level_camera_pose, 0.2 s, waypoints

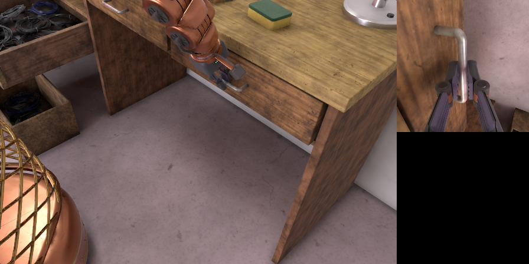R 71 519 702, 36 87 33, -63 49 -60, 9. Camera 1188, 1 71 71, 100 -2 0
R518630426536587533437549440009

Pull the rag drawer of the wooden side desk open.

R511630419532590530435544438000
